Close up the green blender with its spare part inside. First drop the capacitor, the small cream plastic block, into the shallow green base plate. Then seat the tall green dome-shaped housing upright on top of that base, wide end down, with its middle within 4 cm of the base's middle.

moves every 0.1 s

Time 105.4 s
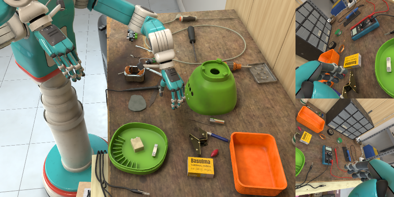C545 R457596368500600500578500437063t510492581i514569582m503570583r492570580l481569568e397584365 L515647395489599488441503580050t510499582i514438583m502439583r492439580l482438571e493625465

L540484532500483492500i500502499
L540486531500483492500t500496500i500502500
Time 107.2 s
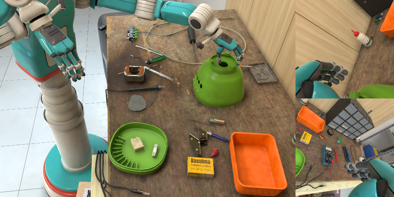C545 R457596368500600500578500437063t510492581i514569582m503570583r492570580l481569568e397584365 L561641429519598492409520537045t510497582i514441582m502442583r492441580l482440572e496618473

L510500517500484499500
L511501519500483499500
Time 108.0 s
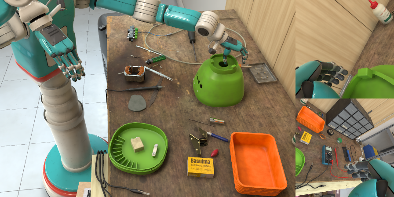C545 R457596368500600500578500437063t510492581i514569582m503570583r492570580l481569568e397584365 L569651440520598497403521515045t510497582i514441582m502442583r492441580l482440572e496618468

L496508501
hold
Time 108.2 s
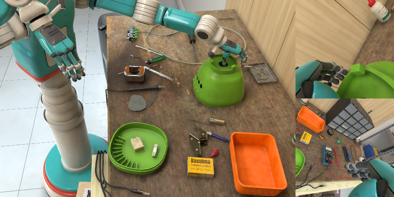C545 R457596368500600500578500437063t510492581i514569582m503570583r492570580l481569568e397584365 L569653440520598497403521515045t510497582i514441582m502442583r492441580l482440572e496619467

hold
Lt500496500i500506500m500505500r500506500l500504501
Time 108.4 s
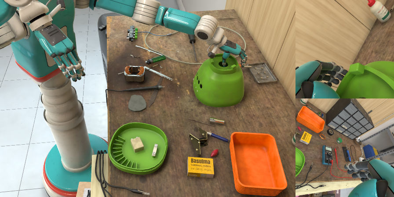C545 R457596368500600500578500437063t510492581i514569582m503570583r492570580l481569568e397584365 L569653440520598497403521515045t510497582i514441582m502442583r492441580l482440572e496619467

Ll500505501
L497499501t500496500i500506500m500505500l500505500
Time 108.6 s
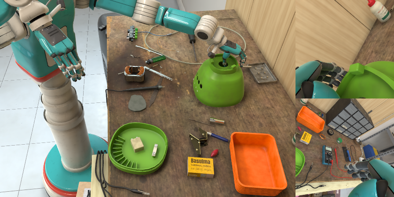C545 R457596368500600500578500437063t510492581i514569582m503570583r492570580l481569568e397584365 L569653440520598497403521515038t510494582i514446582m502446583r492446580l482444573e496619467

Lt500496500i500505500m500505500r500505500l500504500
Lt500499500i500505500m500505500r500505500l500503500
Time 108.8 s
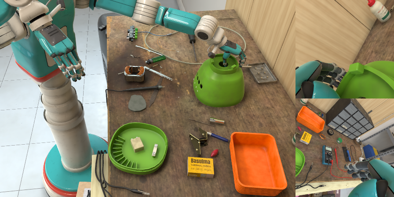C545 R457596368500600500578500437063t510492581i514569582m503570583r492570580l481569568e397584365 L569653440520598497403521515034t510493582i513449582m502449583r492448580l482446572e496618467

Lt500501500i500505500m500505500r500505500l500504500
Lt500502500i500504500m500505500r500505500l500504500
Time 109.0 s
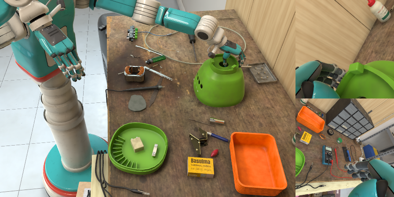C545 R457596368500600500578500437063t510492581i514569582m503570583r492570580l481569568e397584365 L569653440520598497403521515032t510493582i513452582m503452583r492451580l482449572e496618467

Li500504500m500505500r500504500
Li500504500m500505500r500504500l500504500
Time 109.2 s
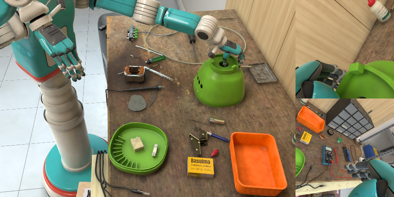C545 R457596368500600500578500437063t510492581i514569582m503570583r492570580l481569568e397584365 L569653440520598497403521515030t510494582i513454583m502454583r492454580l482450572e496618467

Li500504500m500505500r500504500l500504500
Li500504500m500499500r500504500l500504500
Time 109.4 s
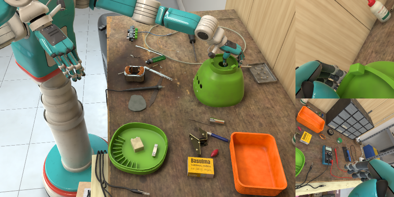C545 R457596368500600500578500437063t510492581i514569582m503570583r492570580l481569568e397584365 L569653440520598497403521515029t510495582i513456583m502456583r492456580l482453572e496618467

Li500504500m500499500r500504500l500504500
Lt500498500i500501500m500501500r500505500l500507500
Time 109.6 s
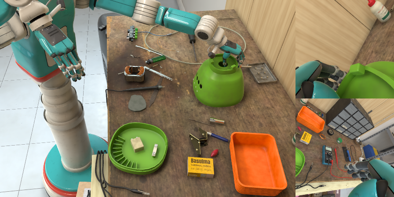C545 R457596368500600500578500437063t510492581i514569582m503570583r492570580l481569568e397584365 L569653440520598497403521515029t510495582i514457583m502455583r492459580l482456572e496618467

Lt501491499i500503499m500504499
Lt501487499i500505498m500505499
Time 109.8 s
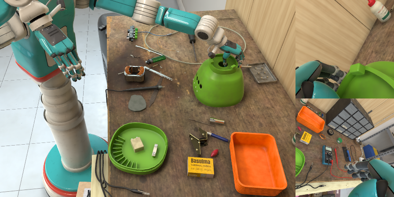C545 R457596368500600500578500437063t510492581i514569582m503570583r492570580l481569568e397584365 L569653440520598497403521515027t510493582i514457583m502457583r491460580l482460572e496618467

Li500506498
Lt501487499i500508498m500506499l500503500
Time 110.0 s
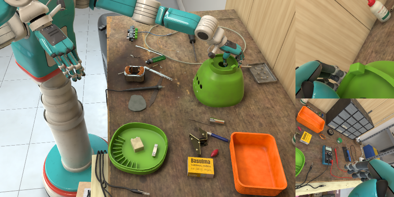C545 R457596368500600500578500437063t510492581i514569582m503570583r492570580l481569568e397584365 L569654440520598497403521515026t510493582i514457582m502457583r491461580l482461572e496619467

Lr501502499
hold
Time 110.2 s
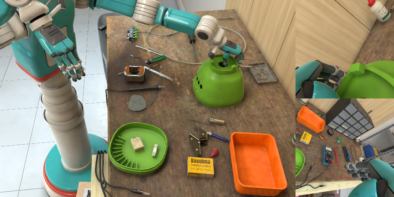C545 R457596368500600500578500437063t510492581i514569582m503570583r492570580l481569568e397584365 L569653440520598497403521515025t510493582i514458583m502458583r492461580l482463572e496619467

L496497501
L495492500
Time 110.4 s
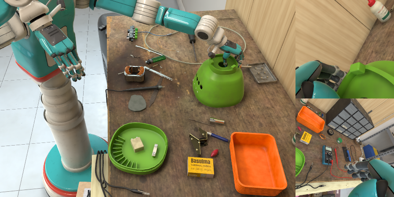C545 R457596368500600500578500437063t510492581i514569582m503570583r492570580l481569568e397584365 L569653440520598497403521515025t510493582i514458583m502458583r492461580l482463572e496619467

L494485498
L491477496
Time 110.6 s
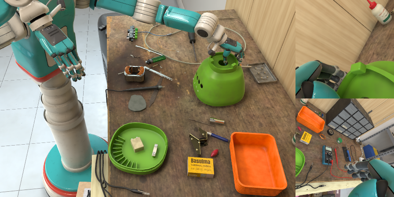C545 R457596368500600500578500437063t510492581i514569582m503570583r492570580l481569568e397584365 L569650439520598497403521515025t510493582i514458583m502458583r492461580l482463572e496618468

L487472493t500486498r499500500
L478474484500502500500t500484498i500508498m501505498e502496510
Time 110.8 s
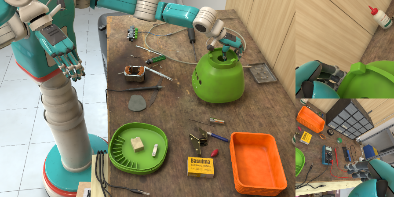C545 R457596368500600500578500437063t510492581i514569582m503570583r492570580l481569568e397584365 L566644437521598497403521516025t510493582i514458583m502458583r492461580l482463572e496618471

L469480474500504500500t500482497i500509497r500501500
L464488469500505500500i499510497m501506498
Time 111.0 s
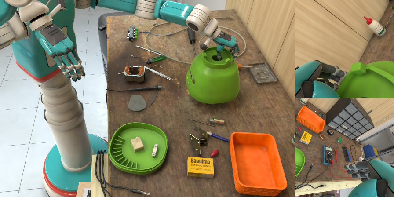C545 R457596368500600500578500437063t510492581i514569582m503570583r492570580l481569568e397585365 L559640430521598496404521519025t510492582i515458583m503458583r492461580l482463572e497618474

L462495466500506500500m500506497
L461499465500506500500m500507497
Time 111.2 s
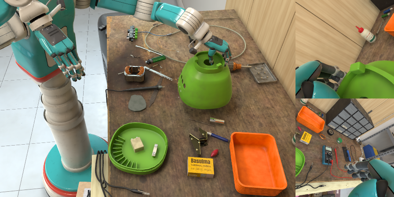C545 R457596368500600500578500437063t510492581i514569582m503570583r492570580l481569568e397585365 L551640423521598495405521523024t510492582i513458583m503458583r492461580l482463572e496619473

L461499465500506501500r500502499
L461499465500506501500
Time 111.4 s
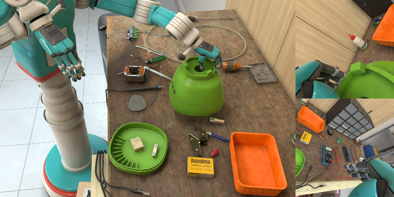C545 R457596368500600500578500437063t510492581i514569582m503570583r492570580l481569568e397585365 L543640415520598495406521527024t510492582i513458583m503458583r492461580l482463572e496621471

L462499465500506500500
L462499466500505500500
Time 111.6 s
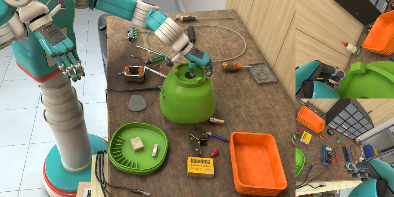C545 R457596368500600500578500437063t510492581i514569582m503570583r492570580l481569568e397585365 L536640408520598494407521531024t510492582i513458583m503458583r492461580l482463572e495622467

L462499466500505500500e495500476
L462499466499506500500
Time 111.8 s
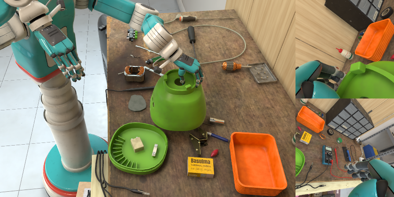C545 R457596368500600500578500437063t510492581i514569582m503570583r492570580l481569568e397585365 L528640400520598493409521535024t510492582i513458583m503458583r492461580l482463572e494623462

L463499466499506501500
L462499466500506501500
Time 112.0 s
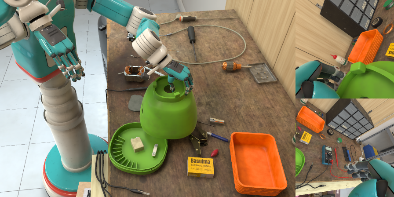C545 R457596368500600500578500437063t510492581i514569582m503570583r492570580l481569568e397585365 L520640393519598492410521539024t510492582i513458583m503458583r492461580l482463572e492623457

L462500466500506500500
L463501467500505500500
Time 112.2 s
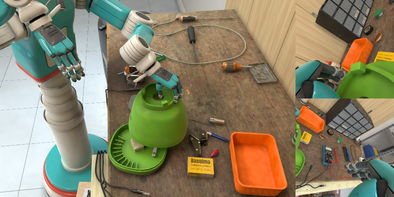C545 R457596368500600500578500437063t510492581i514569582m503570583r492570580l481569568e397585365 L512640385519598491412521542024t510492582i513458583m503458583r492461580l482463572e489623450

L465501469500505500500
L470501474500504500500
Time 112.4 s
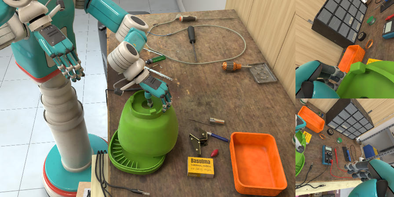C545 R457596368500600500578500437063t510492581i514569582m503570583r492570580l481569568e397585365 L504641378519598491413521545024t510492582i513458583m503458583r492461580l482463572e485623444

L476501479t499483496r500501500
L484501486
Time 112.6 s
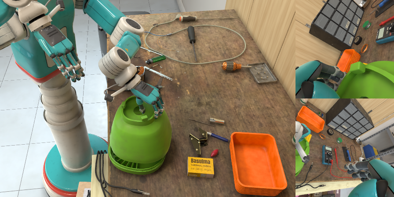C545 R457596368500600500578500437063t510492581i514569582m503570583r492570580l481569568e397585365 L500641374519598491414521546024t510492582i513458583m503458583r492461580l482463572e482622440

L490500492
L493500497
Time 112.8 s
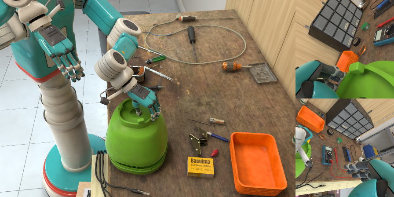C545 R457596368500600500578500437063t510492581i514569582m503570583r492570580l481569568e397585365 L498642372519598490414521546024t509492582i513458583m503458583r491461580l482463572e480622437

L495499499500501501500
L498499500
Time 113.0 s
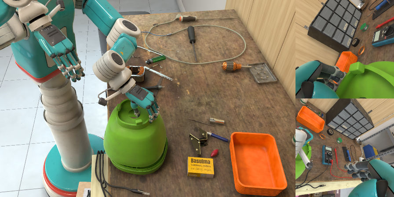C545 R457596368500600500578500437063t510492581i514569582m503570583r492570580l481569568e397585365 L498642371518598490414521547024t509492582i513458583m503458583r491461580l482463572e479622437

hold
hold
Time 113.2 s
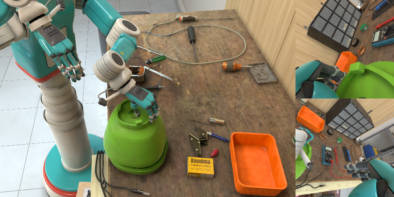C545 R457596368500600500578500437063t510492581i514569582m503570583r492570580l481569568e397585365 L498642371518598490414521547024t509492582i513458583m503458583r491461580l482463572e479622437

hold
hold
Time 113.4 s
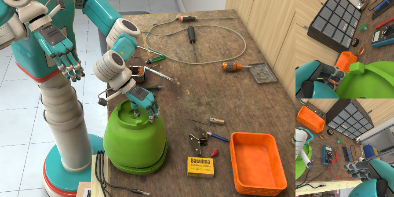C545 R457596368500600500578500437063t510492581i514569582m503570583r492570580l481569568e397585365 L498642371518598490414521547024t509492582i513458583m503458583r491461580l482463572e479622437

hold
hold
L500500502
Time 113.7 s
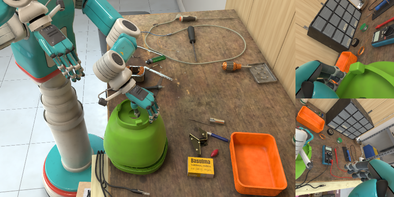C545 R457596368500600500578500437063t510492581i514569582m503570583r492570580l481569568e397585365 L498642371518598490414521547024t509492582i513458583m503458583r491461580l482463572e479622437

hold
hold
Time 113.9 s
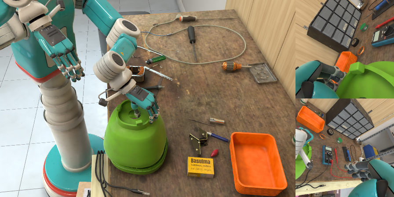C545 R457596368500600500578500437063t510492581i514569582m503570583r492570580l481569568e397585365 L498642371518598490414521547024t509492582i513458583m503458583r491461580l482463572e479622437

hold
L502503503498501499500
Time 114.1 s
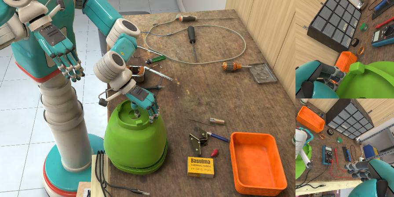C545 R457596368500600500578500437063t510492581i514569582m503570583r492570580l481569568e397585365 L498642371518598490414521547024t509492582i513458583m503458583r491461580l482463572e479622437

L504508504497501498500
L503509504498501498500t501484498m500507497r501503499e503503505
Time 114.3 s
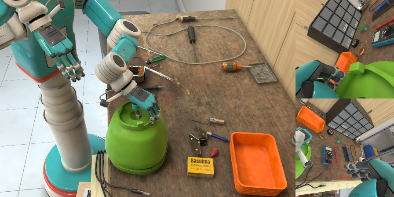C545 R457596368500600500578500437063t510492581i514569582m503570583r492570580l481569568e397585365 L499644372520597488415523547024t509492581i513458583m503458583r491461580l482463572e480624438

L501508503
L500506502
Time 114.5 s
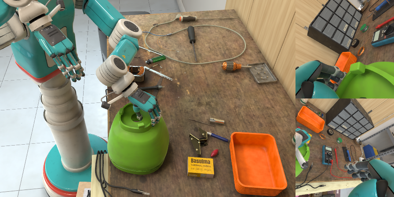C545 R457596368500600500578500437063t510492581i514569582m503570583r492570580l481569568e397585365 L499646372521597487415524547024t510492582i513458583m502458583r492462580l482463572e480624439

L499505502
L499502502
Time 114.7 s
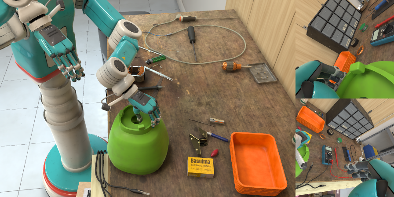C545 R457596368500600500578500437063t510492581i514569582m503570583r492570580l481569568e397585365 L499647372521597487415524547024t510492582i513458583m502459583r492462580l482463572e480625439

hold
hold
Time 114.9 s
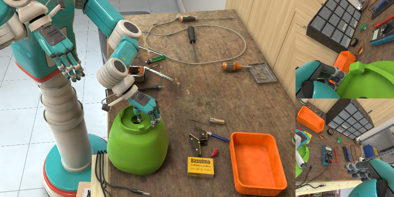C545 R457596368500600500578500437063t510492581i514569582m503570583r492570580l481569568e397585365 L499648372521597487415524547021t510490582i513460583m502459582r492462580l482463572e480625439

Lt500483497i500511497m501509497r500501500l500503500
hold
hold
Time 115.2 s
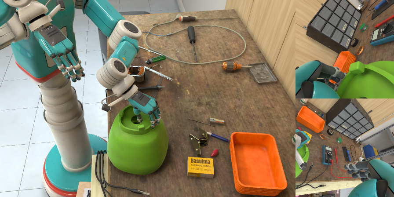C545 R457596368500600500578500437063t510492581i514569582m503570583r492570580l481569568e397585365 L499648372521597487415524547022t510491582i513459583m503459583r492462580l482465572e480625439

Lt500481496i500511496
Lt500490499i500506498m500505498r500501500
Lt500499500i499500500m499500500r500500499l500499500
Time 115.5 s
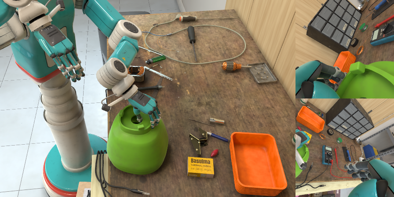C545 R457596368500600500578500437063t510492581i514569582m503570583r492570580l481569568e397585365 L499648372521597487415524547024t510493582i513459584m503459583r492462580l482466572e480625439

Lt500502500i500498500m500498500r500498500l500497500
Lt500503500i500496500m500496500r500496500l500496500
Lt500508499i500484499m501489499r500484500l500486500
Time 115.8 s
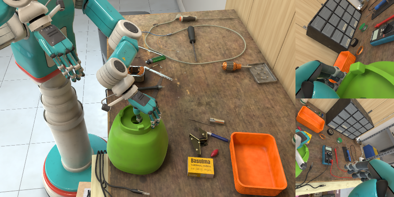C545 R457596368500600500578500437063t510492581i514569582m503570583r492570580l481569568e397585365 L499648372521597487415524547028t510495582i513457584m503457583r492460580l482464572e480625439

L500500502t500510499i500483499m500484499r500485501l499480500
Lt500506499i500488499m500488499l501482500
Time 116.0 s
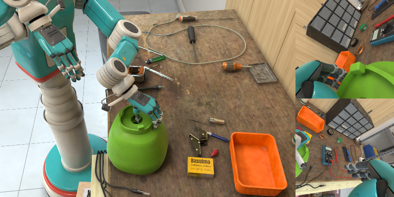C545 R457596368500600500578500437063t510492581i514569582m503570583r492570580l481569568e397585365 L499648372520597487415524547043t510500582i513446583m503449583r492449581l481453573e480625439

Lt500498500i500497499r500493500l500490500
L499494502t500494501l501497499
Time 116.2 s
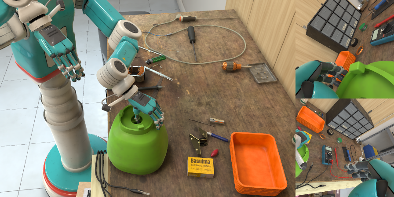C545 R457596368500600500578500437063t510492581i514569582m503570583r492570580l481569568e397585365 L499648372520597487415524547050t510502581i513442583m503443582r492445581l482443573e480625439

L499486502l500498499
L499474503t500498500i500498500m500498500r500497500l500496499
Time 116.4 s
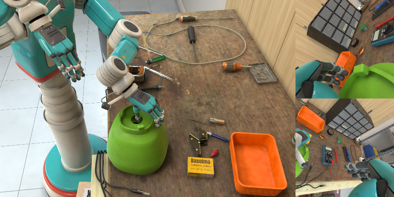C545 R457596368500600500578500437063t510492581i514569582m503570583r492570580l481569568e397585365 L499645372520597487415524547046t510498582i513443582m503442582r492442581l482444573e480624439

L499463506l500496499
L497460516t500507500i500491501m500491501r500491500l500492497
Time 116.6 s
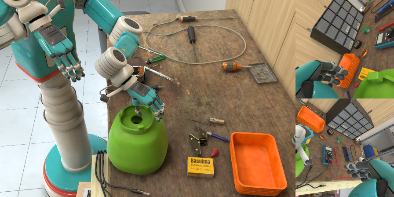C545 R457596368500600500578500437063t510492581i514569582m503570583r492570580l481569568e397585365 L499638373520597487415524547046t510497582i513441582m503441582r492441581l482441572e481621438

L494466529
L494476534t500509499i500492499m500491500r500492499l500493496e517494519
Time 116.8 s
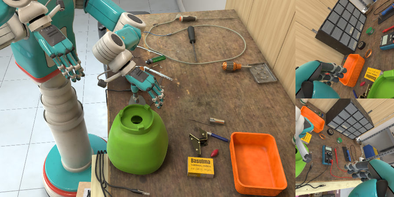C545 R457596368500600500578500437063t510492581i514569582m503570583r492570580l481569568e397585365 L498630378520597487415524547059t510503582i513434583m503435583r492435581l482437570e484619441

L495486530r500495499l500495497e515493518
L496493520e510494513
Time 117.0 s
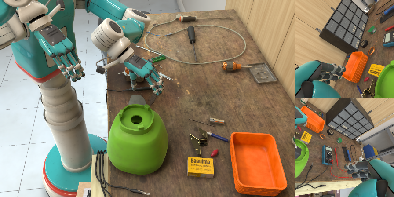C545 R457596368500600500578500437063t510492581i514569582m503570583r492570580l481569568e397585365 L497627384520597487415524547064t510507582i513432583m503431583r492431580l482434569e488618445

L498497509l499497498
L499499503
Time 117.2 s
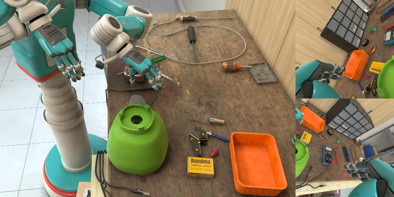C545 R457596368500600500578500437063t510492581i514569582m503570583r492570580l481569568e397585365 L496626386521597487415524548064t510508581i513432583m503430583r492430580l482434569e489617447

hold
hold
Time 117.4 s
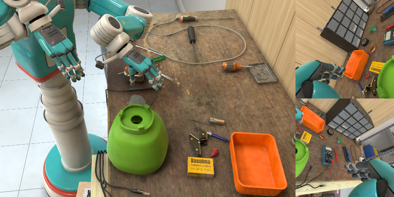C545 R457596368500600500578500437063t510492581i514569582m503570583r492570580l481569568e397585365 L496626386520597487415524547064t510508581i513432582m503430583r492430580l482434569e489617447

hold
hold
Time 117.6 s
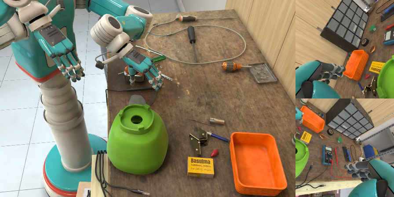C545 R457596368500600500578500437063t510492581i514569582m503570583r492570580l481569568e397585365 L496626386520597488415524547064t510508581i513432582m503430583r492430580l482434569e489617447

hold
hold
